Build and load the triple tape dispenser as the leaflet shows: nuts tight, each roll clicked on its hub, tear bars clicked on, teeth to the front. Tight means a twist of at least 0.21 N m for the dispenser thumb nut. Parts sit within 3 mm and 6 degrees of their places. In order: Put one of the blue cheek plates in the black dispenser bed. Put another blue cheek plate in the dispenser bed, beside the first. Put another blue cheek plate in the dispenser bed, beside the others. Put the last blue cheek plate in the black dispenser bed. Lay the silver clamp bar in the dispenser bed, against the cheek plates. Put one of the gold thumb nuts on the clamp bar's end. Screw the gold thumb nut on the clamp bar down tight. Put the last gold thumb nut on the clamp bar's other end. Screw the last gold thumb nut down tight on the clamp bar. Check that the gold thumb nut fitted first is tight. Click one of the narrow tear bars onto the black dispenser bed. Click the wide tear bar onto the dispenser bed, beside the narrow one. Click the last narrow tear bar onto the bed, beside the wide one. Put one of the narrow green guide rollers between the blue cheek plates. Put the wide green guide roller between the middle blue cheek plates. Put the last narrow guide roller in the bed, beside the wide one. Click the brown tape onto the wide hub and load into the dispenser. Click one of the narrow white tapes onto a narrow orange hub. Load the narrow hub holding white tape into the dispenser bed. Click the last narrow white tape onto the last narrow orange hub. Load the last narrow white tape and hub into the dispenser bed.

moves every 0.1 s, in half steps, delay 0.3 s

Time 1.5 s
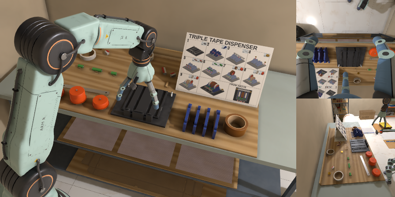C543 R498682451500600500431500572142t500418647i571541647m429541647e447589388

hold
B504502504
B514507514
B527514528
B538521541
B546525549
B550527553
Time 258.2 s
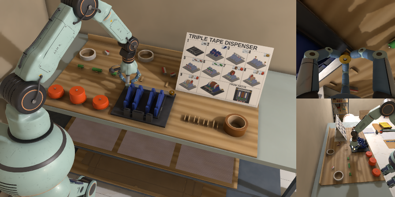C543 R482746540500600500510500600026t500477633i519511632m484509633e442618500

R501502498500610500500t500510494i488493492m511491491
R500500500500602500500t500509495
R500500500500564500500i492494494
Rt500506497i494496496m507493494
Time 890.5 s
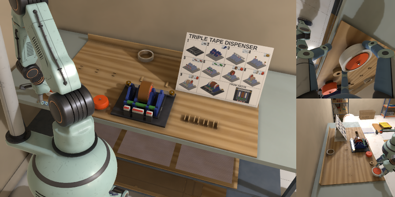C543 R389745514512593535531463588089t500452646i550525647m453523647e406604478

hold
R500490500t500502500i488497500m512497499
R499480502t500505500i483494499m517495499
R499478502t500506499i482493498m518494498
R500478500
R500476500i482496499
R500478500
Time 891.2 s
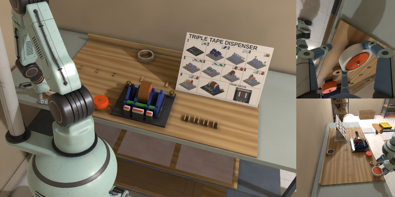C543 R389742514512593535531463588087t500454646i550524647m453522647e408602477

R500486500
hold
R500500500
hold
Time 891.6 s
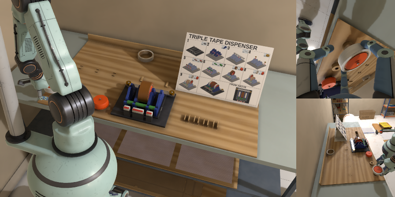C543 R389738514512593535531463588083t500458645i549521646m452521647e411599474

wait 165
R502498501
R507494509497502501500
R516488520496506505500
R528482531495510509500
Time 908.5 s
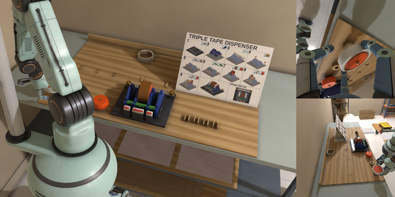C543 R389737514512593535531463588083t500458645i549521647m452521647e411599474

R534480537494512513500
R534478541495512513500
R534478541495510513500
R534476541494510513500
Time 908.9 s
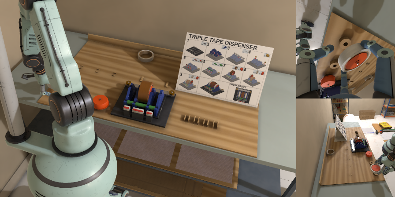C543 R394734519509595531537468587083t500458645i549521647m452521647e416597474

R536476542494512513500
R534478541494512513500
R532478541494512511500
R532478536494512511500
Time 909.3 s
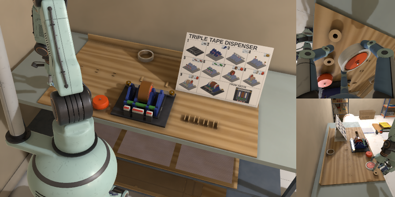C543 R401730528501596526548476585082t500458645i549521647m452521647e425595474

R534478531494512513500
R535478527494510513500
R537480521494510513500
R538480517493514514500
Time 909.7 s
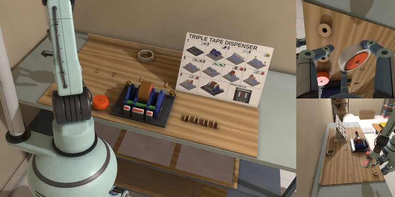C543 R408725536495597522557485581082t500458645i549521647m452521647e432594474

R540480514492514516500
R540480507490514516500
R541480504490516516500
R542482502492516516500
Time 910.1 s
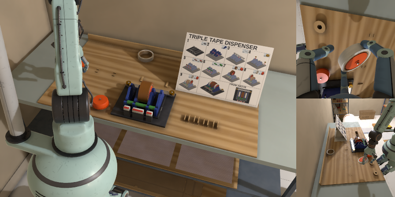C543 R416720541486597518566496575082t500458645i549521647m452521647e438594474

R546484497492514516500
R546484495490514516500
R542484495490514516500
R540484495492516518500
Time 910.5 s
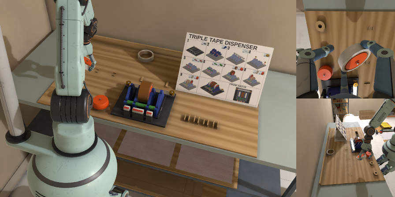C543 R425716541475596513573510567082t500458645i549521647m452521647e443593473

R541484491492516518500
R543484492490514516500
R542486493490514516500
R544488494492516516500
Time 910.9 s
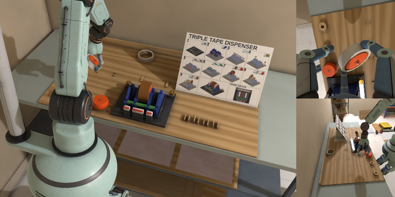C543 R434713540463592511578524557082t500458645i549521647m452521647e448593472

R543488492492516516500
R542488489490514516500
R542488489490514516500
R540490488490516516500
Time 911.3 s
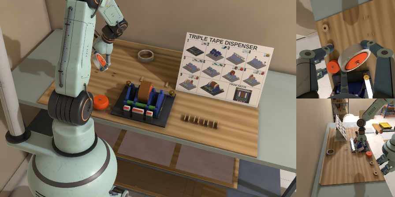C543 R444709538453588510580538546082t500458645i549521647m452521647e454594472

R539490486490516518500
R539490484492514518500
R542490483492514516500
R543494481490514516500
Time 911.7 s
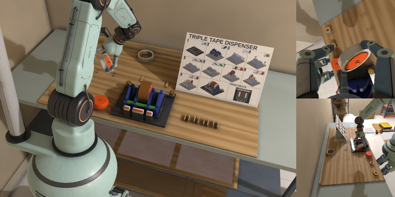C543 R453707535444582509579551533082t500458645i549521647m452521647e459595472

R543494481490516516500
R542494483492516516500
R541494480492514518500
R539496480490514518500
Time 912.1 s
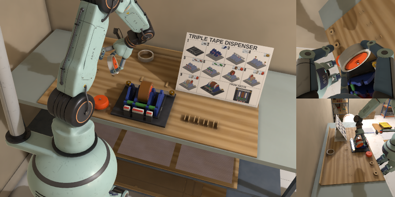C543 R462705531434575511575563521082t500458645i549521647m452521647e466597473

R541496478490514516500
R546494476492514516500
R552496473492516516500
R550500473490516516500
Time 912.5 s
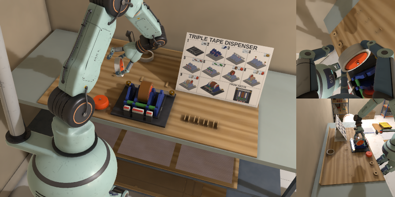C543 R470703527427566515568573508082t500458645i549521647m452521647e473600473

R546502476490514518500
R539504478490514518500
R534506482492514516500
R528510486494510511500
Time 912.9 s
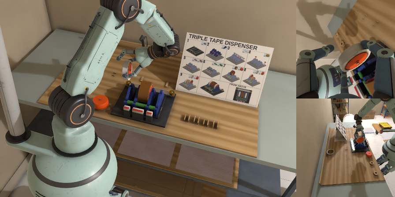C543 R481703521421558520558581495082t500458645i549521647m452521647e481603472

R523514489496506505500
R517516493
R516514495
R510508497
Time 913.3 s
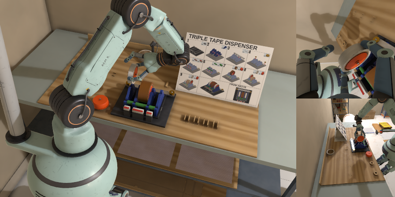C543 R488704518417551524549586486082t500458645i549521647m452521647e489608471

R503502499
hold
hold
hold
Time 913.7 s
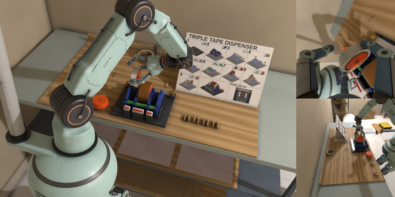C543 R491707517417550524548586486082t500458645i549521647m452521647e492610471

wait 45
R500504500
R497508501
R497508501499500497500
R498508499
R498510499499500496500
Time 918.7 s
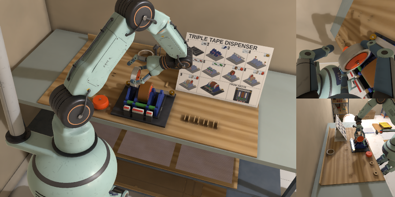C543 R491707517417551524548586486082t500458645i549521647m452521647e492610471

R497510501
R499510502
R500510500
R500510500
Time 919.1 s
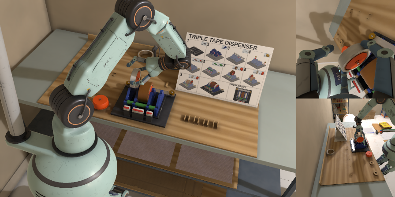C543 R490710517419553524551585485082t500458645i549521647m452521647e492611472

R500512500
R500512500
R501512498
R503510499
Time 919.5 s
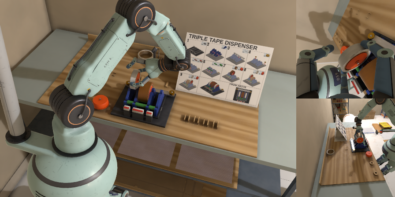C543 R490712517419553524551585485082t500458645i549521647m452521647e493612473

R503510499
R500510500
R500512500
R500512500
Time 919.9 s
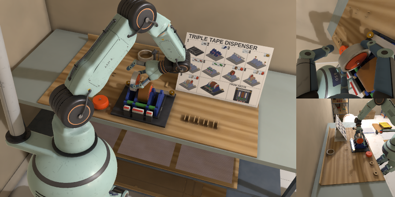C543 R490714517419553524551585485082t500458645i549521647m452521647e494613473

R500512500
R500510500
R500510500
R500510500
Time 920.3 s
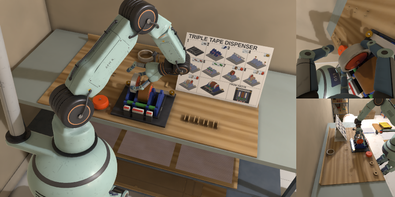C543 R490717517419553524551585485082t500458645i549521647m452521647e495615474

R500510500
R501508498
hold
hold
